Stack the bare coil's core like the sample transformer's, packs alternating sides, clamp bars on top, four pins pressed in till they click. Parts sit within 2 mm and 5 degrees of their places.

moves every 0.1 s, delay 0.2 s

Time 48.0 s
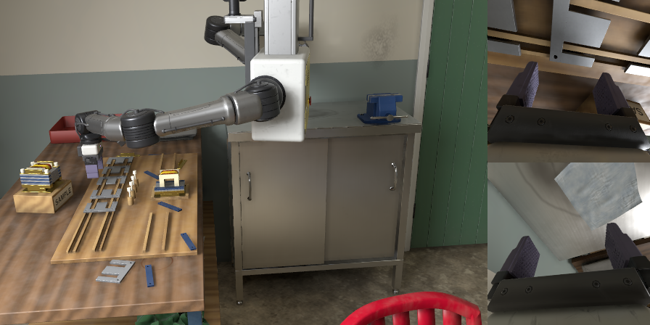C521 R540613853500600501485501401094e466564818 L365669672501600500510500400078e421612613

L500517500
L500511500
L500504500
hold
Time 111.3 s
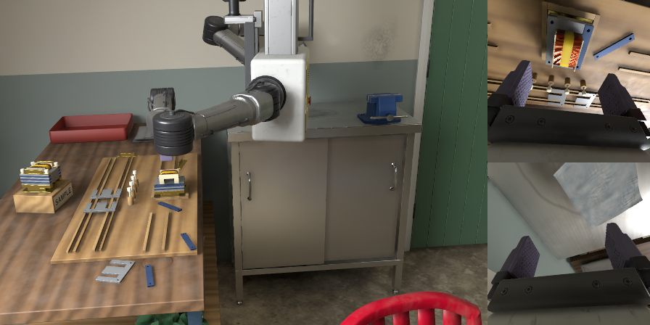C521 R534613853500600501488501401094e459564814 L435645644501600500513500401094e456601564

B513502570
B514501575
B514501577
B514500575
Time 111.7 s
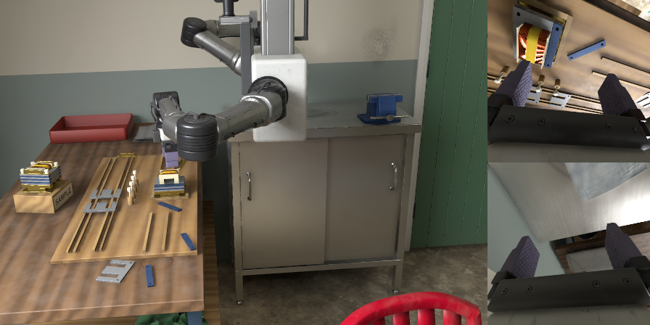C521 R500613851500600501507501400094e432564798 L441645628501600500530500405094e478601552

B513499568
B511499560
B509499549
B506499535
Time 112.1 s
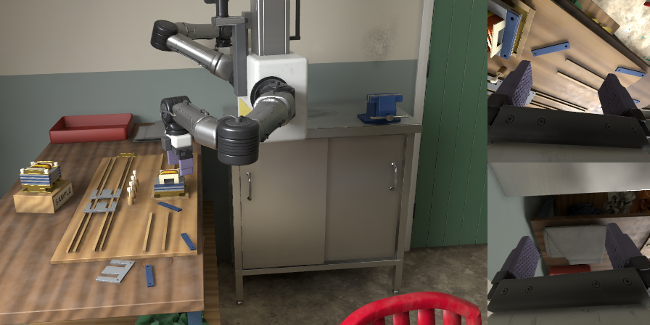C521 R463613842500600501527501404094e408564778 L451644611501600500549500413094e502601546

B503499519
hold
hold
hold
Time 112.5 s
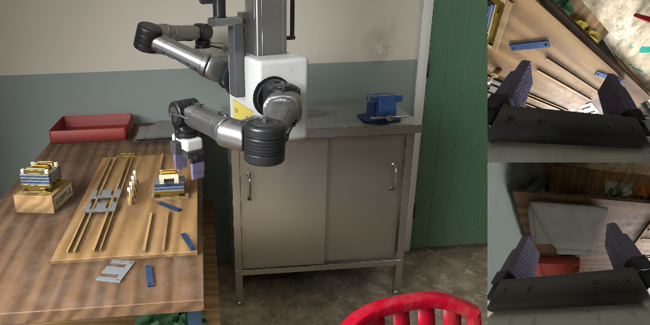C521 R448613836500600501536501407094e401564770 L456644605501600500557500418094e511601545

hold
hold
hold
L498502494500504500460
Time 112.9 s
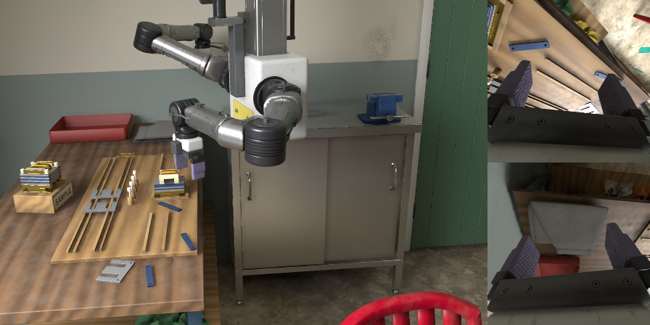C521 R449613837500600501535501406094e402564770 L456644606501600500557500418094e511601545

L496504487500509500460
L494508477500517500460
L491511469500526500460
L487514460500534500460
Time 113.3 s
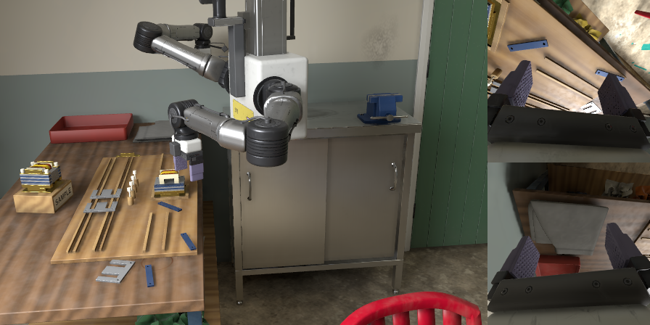C521 R449613837500600501535501406094e402564770 L456645603501600500552500415090e512602545

L483515454500538500460
L482516451500540500467
L482516452500541500500
L483517452500541501500
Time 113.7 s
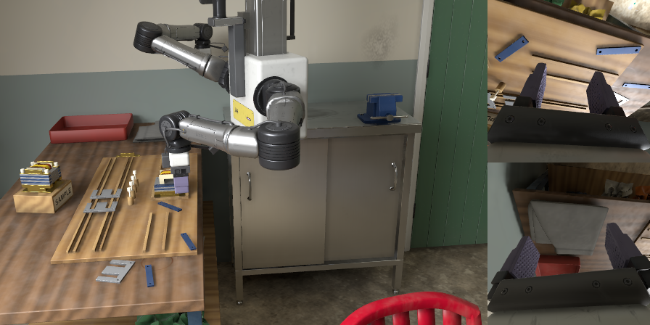C521 R449613837500600501535501406094e402564770 L451651588501600500510500401054e519604544

L483518452500540501500e501501500
L484519452499540501500e499500500
L484518453499540501500
L484520454500540500500
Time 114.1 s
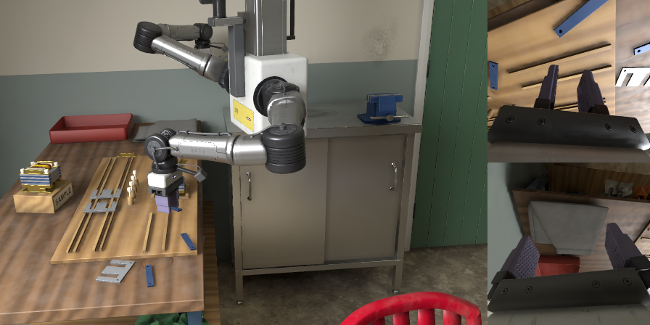C521 R449613837500600501535501406094e402564770 L444658568501600501455501411030e522605544

L485521456500539500500
L487521461499535501500
L489519469499529501500
L491517479499518500500
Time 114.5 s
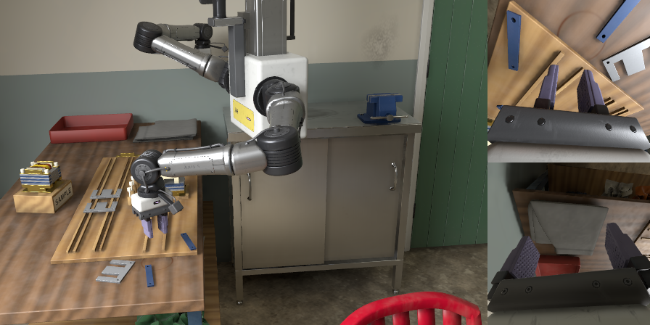C521 R449613837500600501535501406094e402564770 L438667546501600500411501454030e518608544

L494514488500509500500
L496508495
hold
L500500500
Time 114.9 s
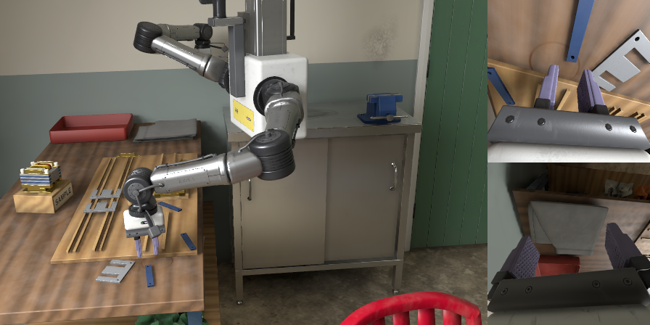C521 R449613837500600501535501406094e402564770 L435673538501600500403501475030e514610545

hold
L500501500
L500508501
L500516502
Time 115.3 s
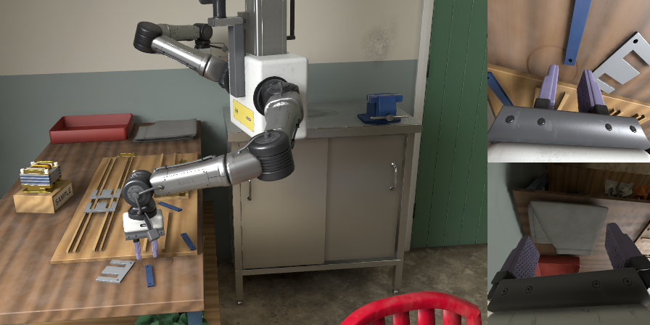C521 R449613837500600501535501406094e402564770 L435674538500600500403500476030e514610545

L500519502499499500500
L499517501
L500510500
L500504500
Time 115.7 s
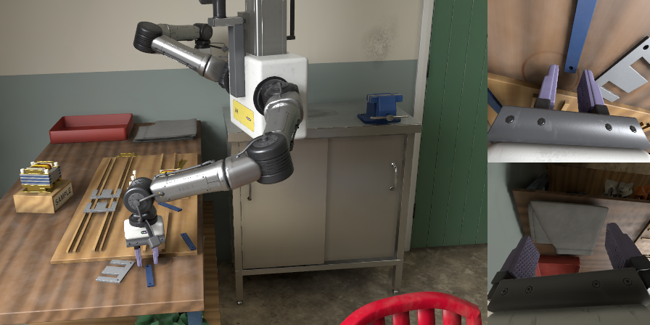C521 R449613837500600501535501406094e402564770 L435679539500600499403500475030e513612545

hold
hold
L500500500500500500470
hold
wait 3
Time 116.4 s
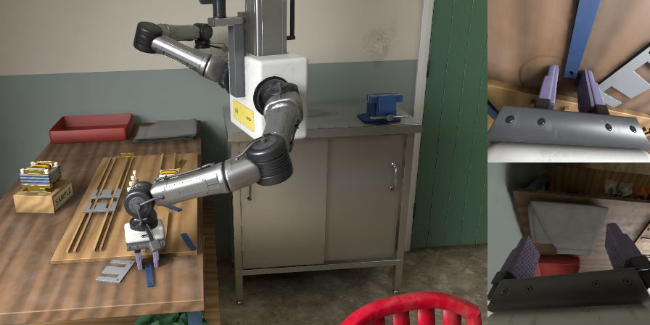C521 R449613837500600501535501406094e402564770 L435681539500600499403500475030e513613545

hold
hold
hold
hold
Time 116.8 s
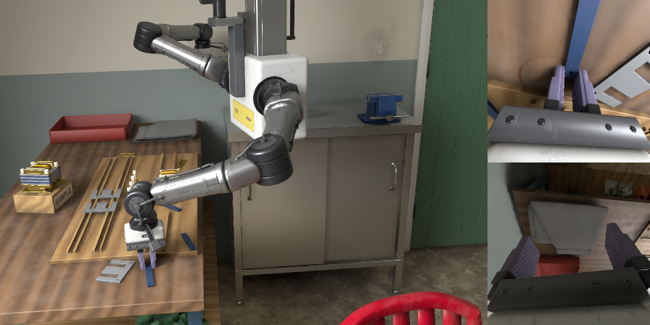C521 R449613837500600501535501406094e402564770 L435681539500600499403500475015e513613545

hold
L500492500
L499484503e501492499
L497478512500497500500e501490499
L495476524500493500500e499490499
L494476538500489500500
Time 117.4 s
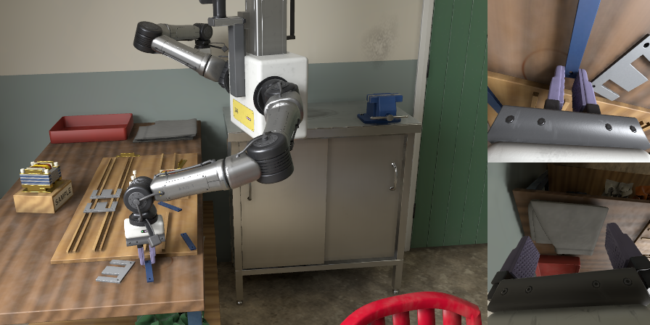C521 R449613837500600501535501406094e402564770 L434677539500600499403500475015e513612545

L493476547500485500500
L491478552501482500500
L489480554501481500500
L489482555500482500500
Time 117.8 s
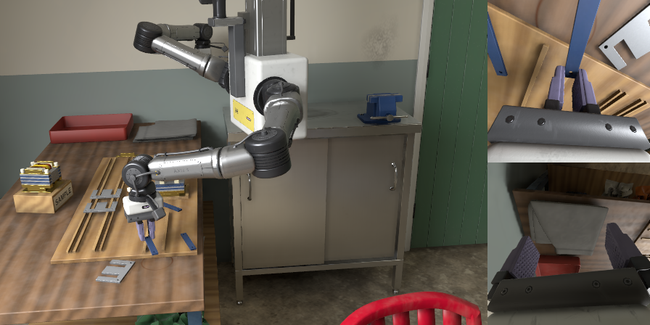C521 R449613837500600501535501406094e402564770 L431666558500600499411499455015e511608545

L489484555500482500500e472494507
L490485556501482500500
L491485556501481499500
L492486556500481499500
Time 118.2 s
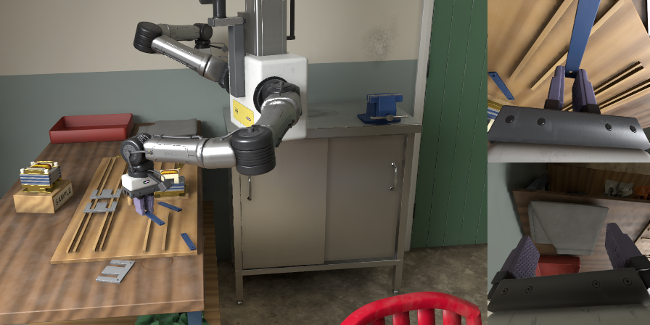C521 R449613837500600501535501406094e402564770 L427660578500600499423499436015e504607547

L492486556500482500500
L492487556500482500500
L492489556501481500500
L491491557501480500500e460497524
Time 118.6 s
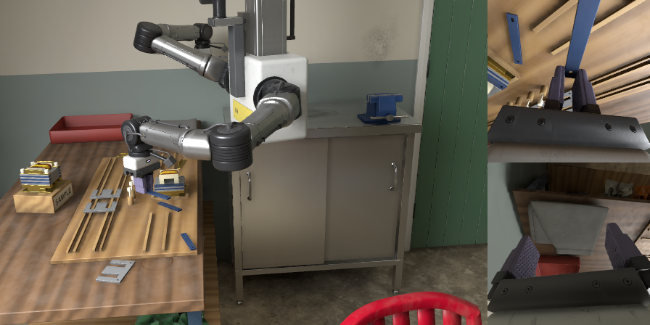C521 R449613837500600501535501406094e402564770 L423654604501600499446500416015e486606553

L491493558500480500500e458497528
L491494559500480500500e458498531
L492497558500480500500e461501532
L493498557501480500500e462499536
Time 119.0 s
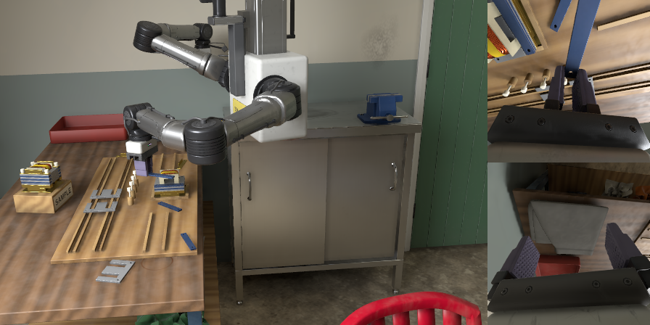C521 R449613837500600501535501406094e401564770 L418651628501600499471500404015e469606564

L495504555500479500500e466504536
L498511548500480500500e472510534
L500517539500483500500e480513527
L503525523501490500500e490515516
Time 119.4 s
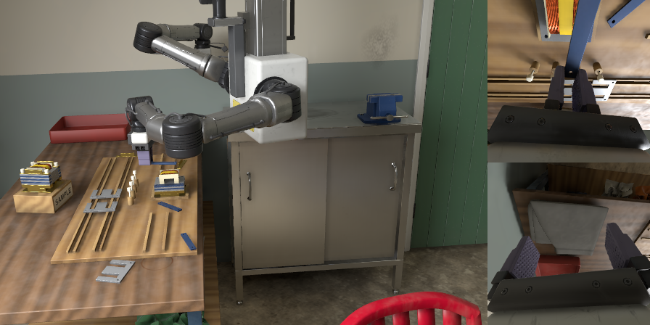C521 R449613837500600501535501406094e402564770 L416652650501600499500499400015e454607578

L506528510501496500500
L507525500500499500500
L505519496
L502511497
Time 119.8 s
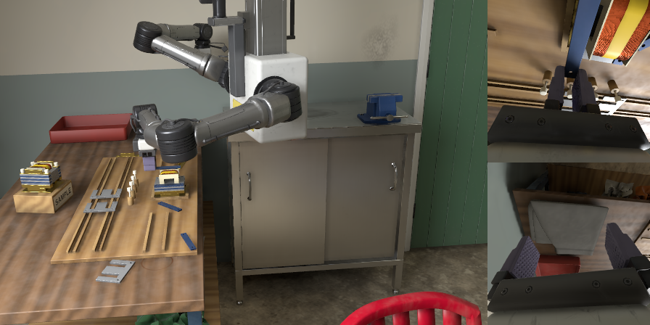C521 R449613837500600501535501406094e402564770 L417661656501600500509500400015e452612582

L501504498
hold
hold
L501502499
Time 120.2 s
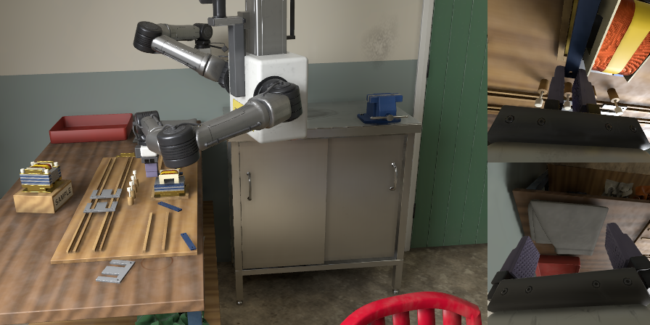C521 R449613837500600501535501406094e402564770 L418665655501600500510500400015e453615582

L502504498
L503506497
L503505497
hold
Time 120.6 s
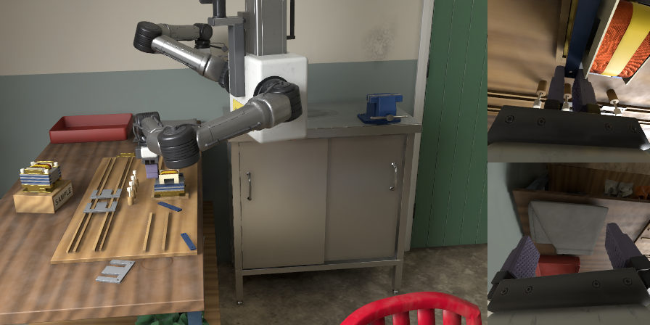C521 R449613837500600501535501406094e402564770 L419667655501600500510500400015e454616581

L501501500
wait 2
L500500500500500500540
L500499500500500500540
L499498500500500500540
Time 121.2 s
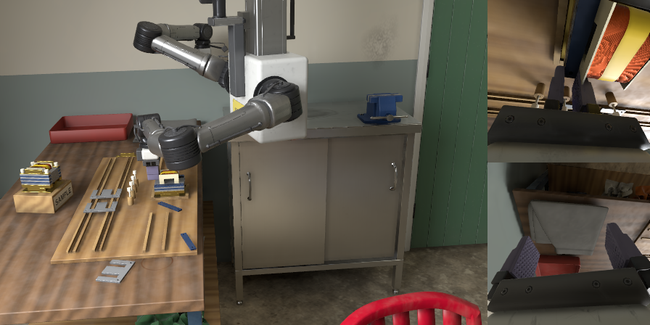C521 R449613837500600501535501406094e402564770 L419667654501600500510500400015e454616581

L499497500500500500540
L498494500500500500540
L495490499500500500540
L484487497500500500533
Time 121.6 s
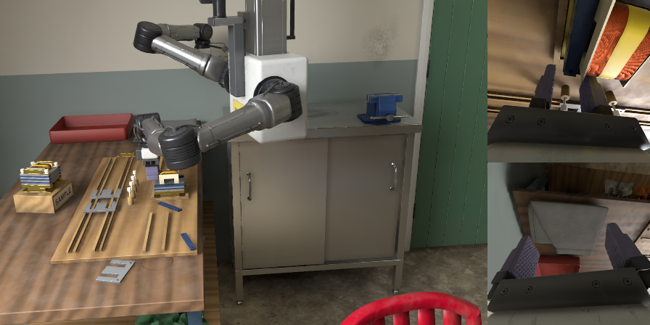C521 R449613837500600501535501406094e402564770 L419667654501600500510500400041e454616581

L472487494
L459490492
L450494489
L445498487e487493518
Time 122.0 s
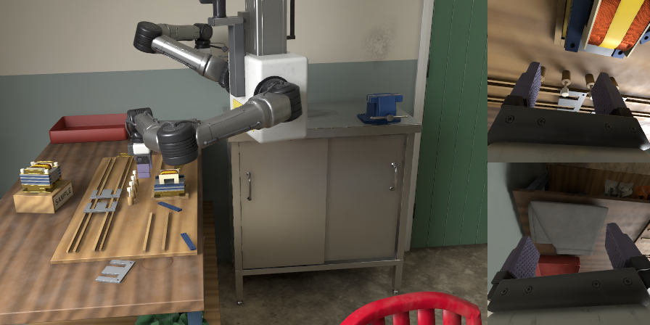C521 R449613837500600501535501406094e402564770 L411662652501600500510500400077e453613582

L443501484500500501500
L443504483
L445507484
L451510488
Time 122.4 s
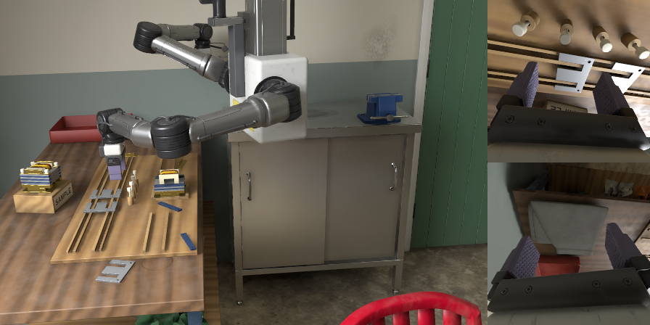C521 R449613837500600501535501406094e402564770 L389661646501600500510500400078e448611588

L460512491
L473514494
L485513496
L494509498
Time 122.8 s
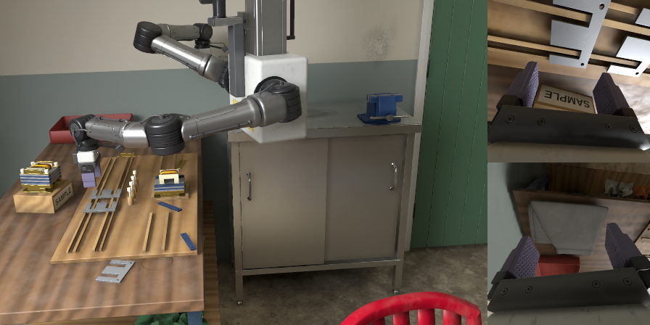C521 R449613837500600501535501406094e402564770 L370665641501600500510500400078e442612600

hold
hold
hold
L500506500
L501511501
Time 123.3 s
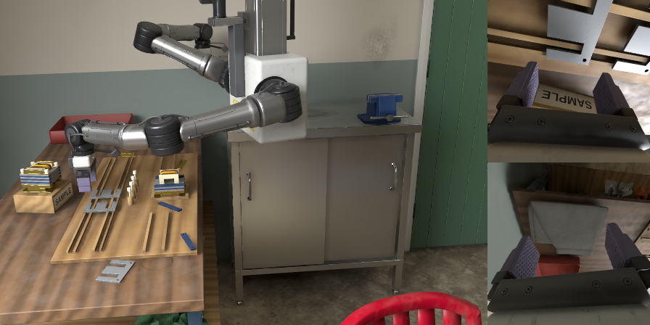C521 R449613837500600501535501406094e402564770 L368668640501600500510500400078e440614604

L501515502
L500515502e500505503
L499514501e499504504
L500511500
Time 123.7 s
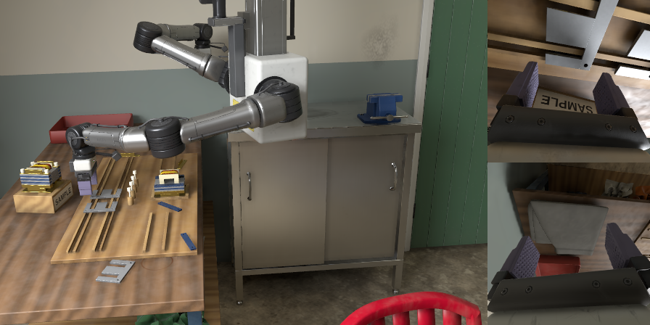C521 R449613837500600501535501406094e402564770 L368672641501600500510500400078e440617605

L500506500
hold
hold
L500501501
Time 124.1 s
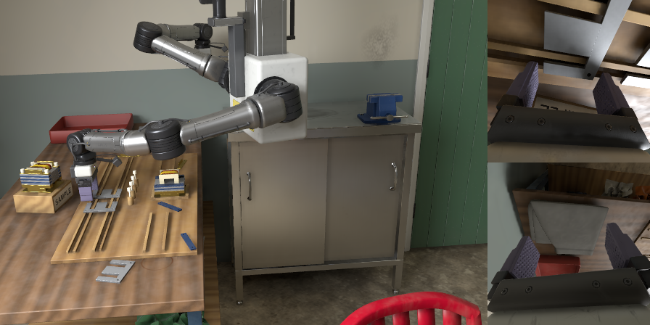C521 R449613837500600501535501406094e402564770 L368676641501600500510500400078e440618606

L500503502
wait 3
L500502501500500500460
L500502501500500500460
L500502501500500500460
hold
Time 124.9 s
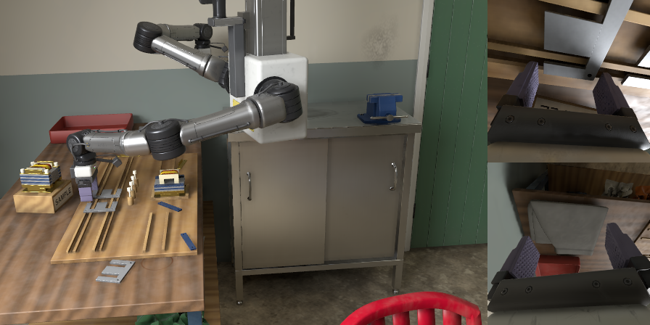C521 R449613837500600501535501406094e402564770 L368676641501600500510500400078e440618606

L501502501500500501460
L501502500500500500460
L501503500500500500490
L501503500500500500490
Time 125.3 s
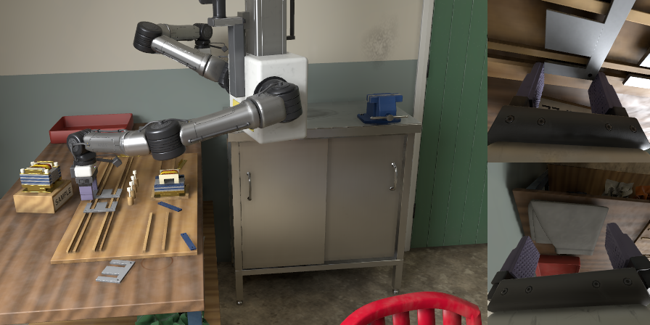C521 R449613837500600501535501406094e402564770 L368676642500600500510500400063e440618606

L501502500500500500490
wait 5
L501495500
L502487499
L504474499
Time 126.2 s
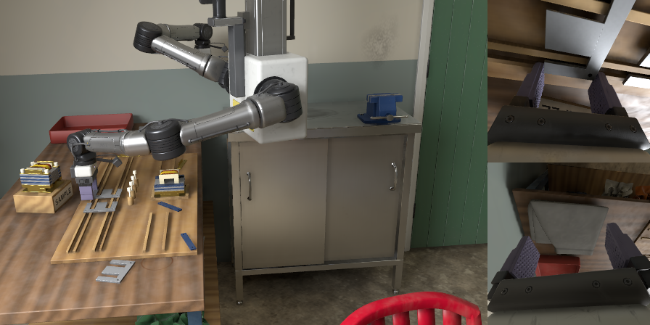C521 R449613837500600501535501406094e402564770 L368676642500600500510500400063e440618606

L507465497
L515461494
L525462492e511479469
L536468488e517480461
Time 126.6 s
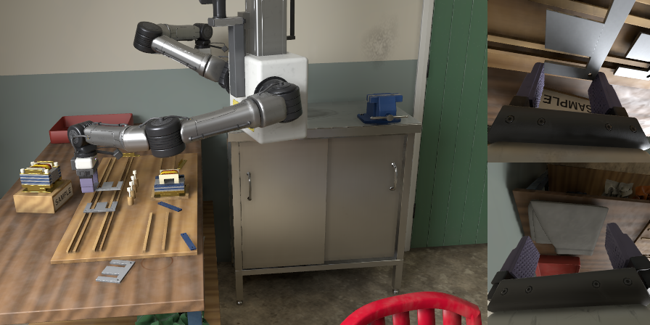C521 R449613837500600501535501406094e402564770 L370668641500600500510500400063e441614602

L543476485
L548486484
L550494484
L552501484500499499500
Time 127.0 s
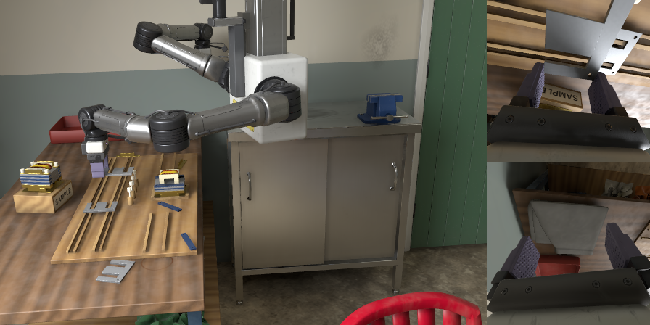C521 R449613837500600501535501406094e402564770 L383654637500600500510500400063e448607587

L552506484
L550511487
L546516491
L536521498e518509485
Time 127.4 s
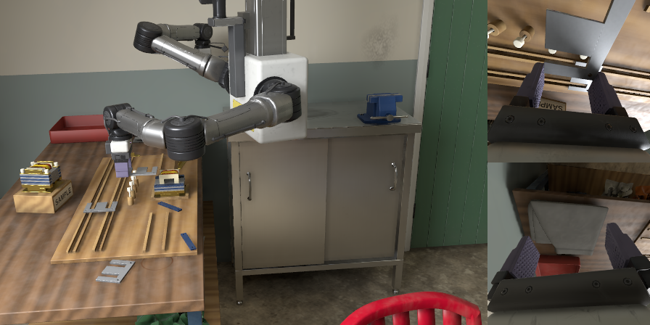C521 R449613837500600501535501406094e402564770 L406654630499600500511500401063e463608569

L524524503e510511493
L513521506e503510499
L505516505
L502509503
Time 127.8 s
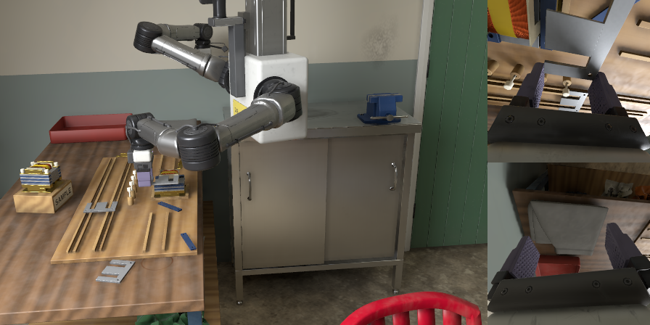C521 R449613837500600501535501406094e402564770 L419663630500600500511500401063e469613565

hold
hold
hold
L500500501
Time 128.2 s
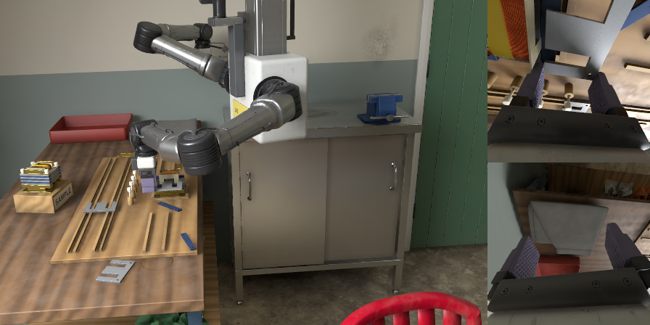C521 R449613837500600501535501406094e402564770 L420666631500600500511500401063e469614565

L502501502
L503503503
L503502503
L502501504
L500500504
